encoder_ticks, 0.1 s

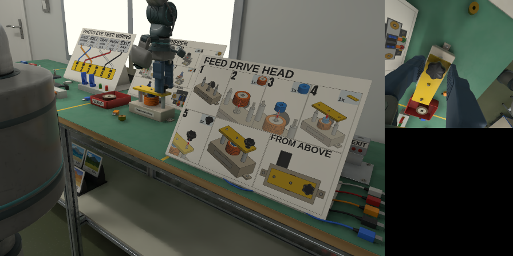R joints -1 46 102 0 32 -100, 582 9 118, 0 0 -100, -98 -18 0, 50. Torso joints 306. Base. Camera -149 -643 364, 77 53 -37, 59 -81 6
2038,2571,3213,2051,2409,912,50,306,0,0,2048

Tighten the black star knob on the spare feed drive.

2044,2573,3209,2039,2410,707,50,306,0,0,2048
